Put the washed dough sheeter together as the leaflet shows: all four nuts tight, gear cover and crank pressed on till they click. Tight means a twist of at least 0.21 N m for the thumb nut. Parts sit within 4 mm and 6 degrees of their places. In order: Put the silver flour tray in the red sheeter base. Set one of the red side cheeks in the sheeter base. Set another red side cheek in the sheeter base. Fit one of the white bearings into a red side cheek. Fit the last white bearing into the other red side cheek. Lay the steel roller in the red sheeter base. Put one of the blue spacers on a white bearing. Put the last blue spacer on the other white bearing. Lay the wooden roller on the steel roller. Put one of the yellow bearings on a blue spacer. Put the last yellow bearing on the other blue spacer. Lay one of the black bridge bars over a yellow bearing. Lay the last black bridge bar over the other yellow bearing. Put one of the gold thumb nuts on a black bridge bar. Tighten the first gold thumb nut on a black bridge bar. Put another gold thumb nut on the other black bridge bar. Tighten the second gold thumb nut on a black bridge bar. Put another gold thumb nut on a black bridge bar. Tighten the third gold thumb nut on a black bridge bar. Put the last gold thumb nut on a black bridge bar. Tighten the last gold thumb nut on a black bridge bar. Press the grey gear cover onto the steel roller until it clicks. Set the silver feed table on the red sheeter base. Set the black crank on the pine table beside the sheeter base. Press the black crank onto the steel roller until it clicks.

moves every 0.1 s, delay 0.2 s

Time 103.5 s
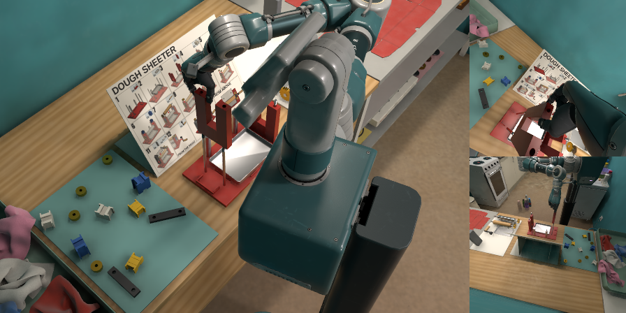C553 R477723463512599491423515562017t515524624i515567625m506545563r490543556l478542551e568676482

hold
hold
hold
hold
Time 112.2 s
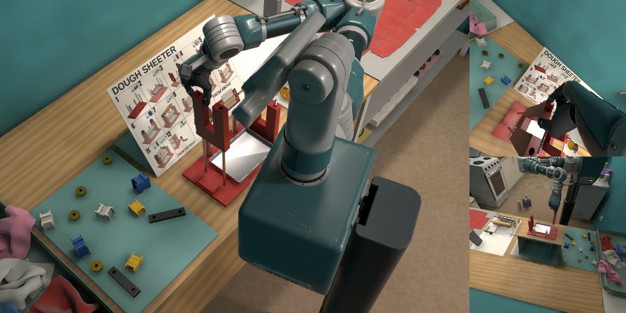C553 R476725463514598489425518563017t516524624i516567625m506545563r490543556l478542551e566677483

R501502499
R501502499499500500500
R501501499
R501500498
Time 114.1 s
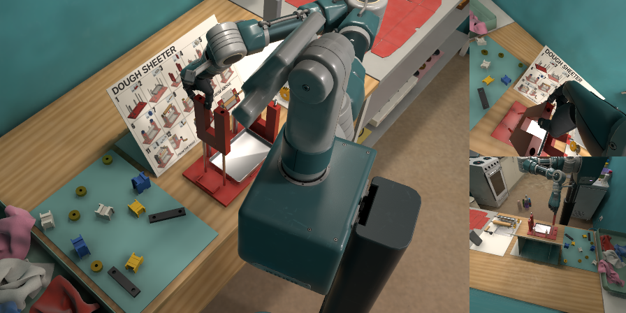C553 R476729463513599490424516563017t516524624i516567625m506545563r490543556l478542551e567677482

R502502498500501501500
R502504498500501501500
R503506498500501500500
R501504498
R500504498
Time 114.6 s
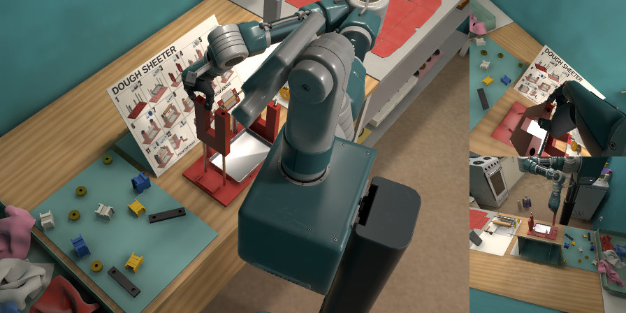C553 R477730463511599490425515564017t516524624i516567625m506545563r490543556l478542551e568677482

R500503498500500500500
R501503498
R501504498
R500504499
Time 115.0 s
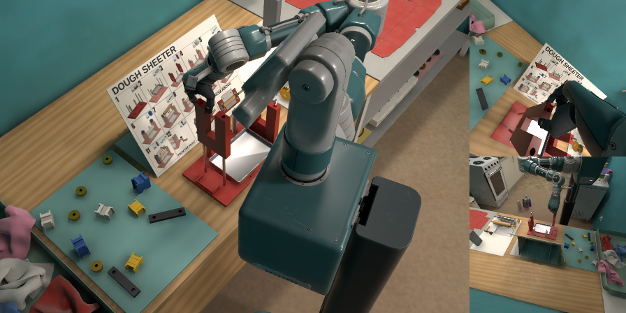C553 R477732463511599490425515565017t516524624i516567625m506545563r490543556l478542551e568677482

R500504499
R500504498
R501504498
R500504498
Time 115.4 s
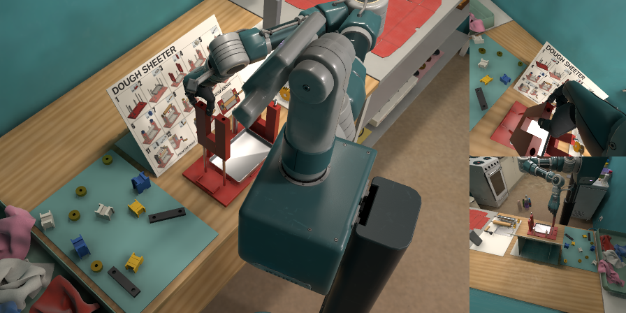C553 R477735463511599490425514565017t516524624i516567625m506545563r490543556l478542551e568677482

R500504498
R500504497
R501504498
R501504498
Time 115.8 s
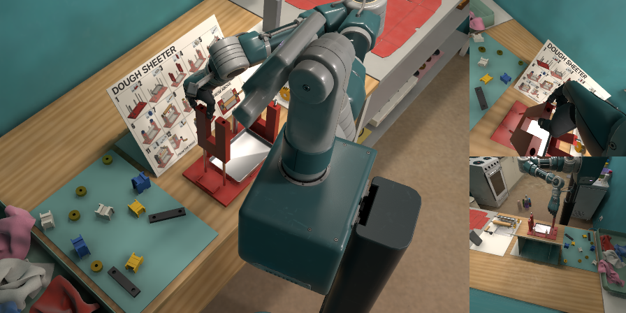C553 R477737463511599490425515565017t516524624i516567625m506545563r490543556l478542551e568678482

R501504498
R500504498
R500504498
R500504498
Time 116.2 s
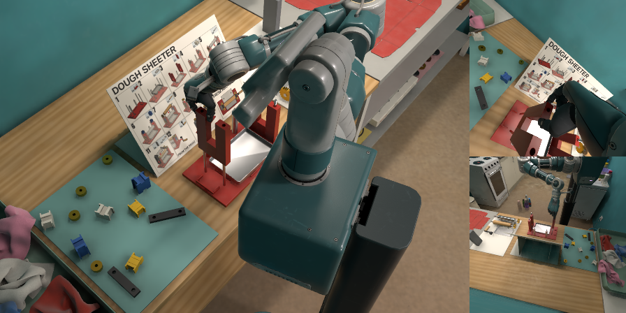C553 R477740463511599490425514565017t516524624i516567625m506545563r490543556l478542551e568678482

R500504499
R499504500
R499504500
R500504499
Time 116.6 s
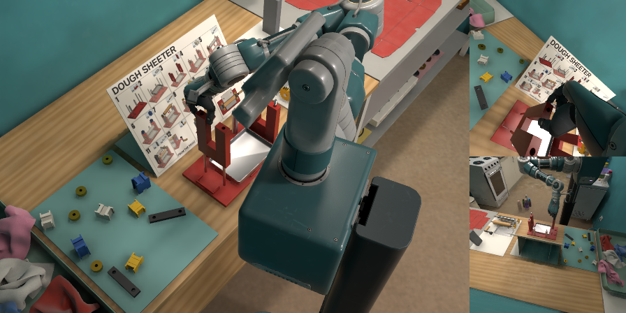C553 R477742463511599490425515565017t516524624i516567625m506545563r490543556l478542551e567678482

R500504498
R500504498
R500504498
R500504498
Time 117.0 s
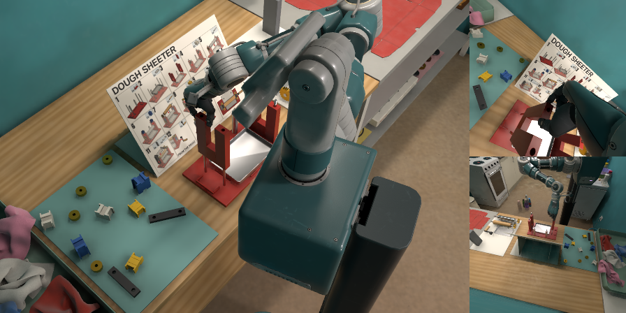C553 R476745463511599490425515565017t516524624i516567625m506545563r490543556l478542551e567679482

R500504498
R500504498
R500504498
R500504498
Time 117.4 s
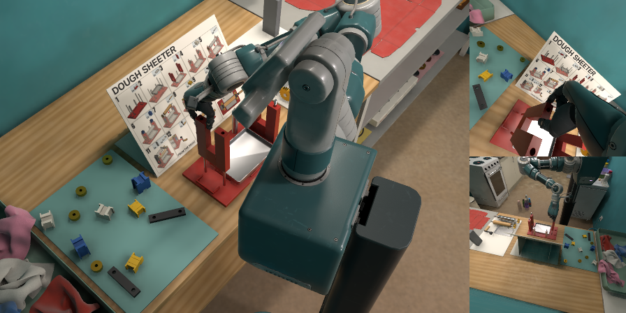C553 R476748463511599490425515565017t516524624i516567625m506545563r490543556l478542551e566680482

R501504498
R501505498
R501505498
R500504499
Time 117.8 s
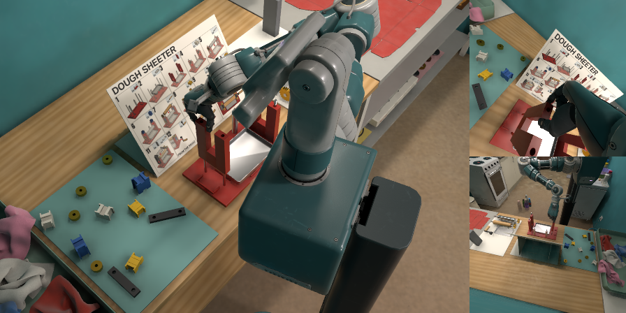C553 R476750463511599490425515565017t516524624i516567625m506545563r490543556l478542551e565680483

R500504499
R501504499
R501504498
R501504499
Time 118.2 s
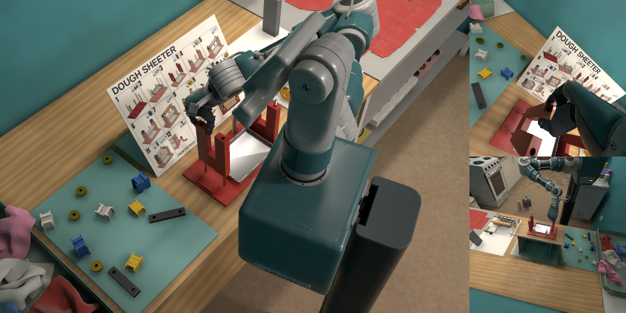C553 R476753463511599490425515565017t516524624i516567625m506545563r490543556l478542551e565681483

R501504498
R501504498
R501504498
R501504498
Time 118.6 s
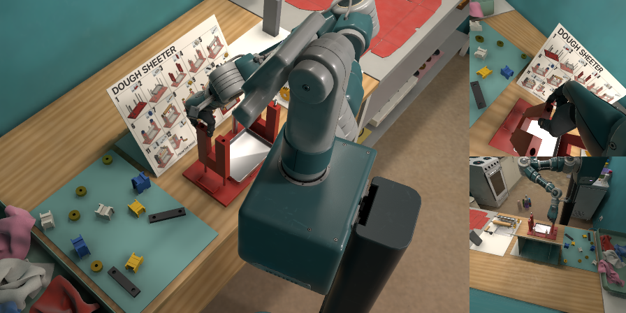C553 R476755463511599490425514565017t516524624i516567625m506545563r490543556l478542551e564681483

R501503498
R501503498
R500504498
R500504498
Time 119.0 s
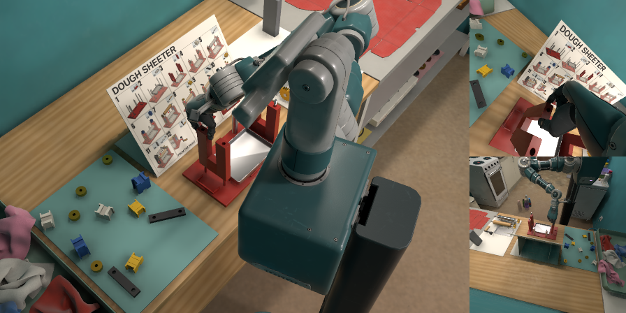C553 R477758463511599490425515565017t516524624i516567625m506545563r490543556l478542551e564682483

R500504499
R501504499
R501504499
R500504499
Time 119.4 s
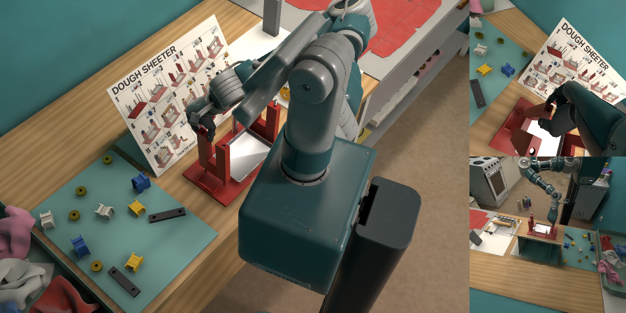C553 R476760463511599490425514565017t516524624i516567625m506545563r490543556l478542551e563683483

R499504498t505539483
R500504498
R500504498
R501504499
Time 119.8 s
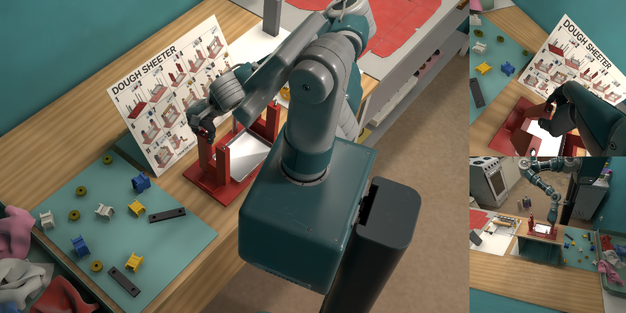C553 R476763463511599490425514565017t516524624i516567625m506545563r490543556l478542551e562684483

R501504498
R501503498
R500503498
R500503499
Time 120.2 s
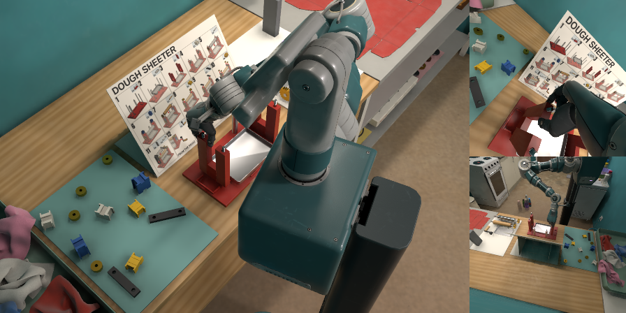C553 R476765463511599490425515565017t516524624i516567625m506545563r490543556l478542551e562684483

R501504498
R501503498
hold
hold
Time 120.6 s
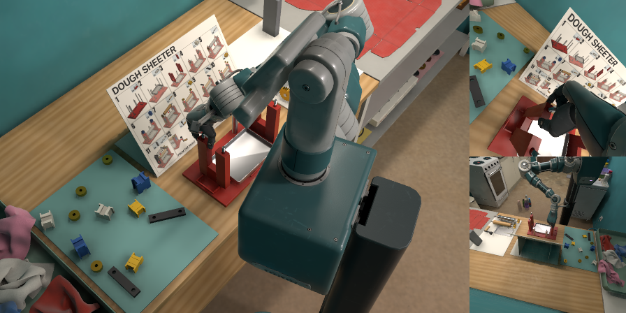C553 R476768463511599490425514565017t516524624i516567625m506545563r490543556l478542551e561685484

R500498499
hold
hold
hold
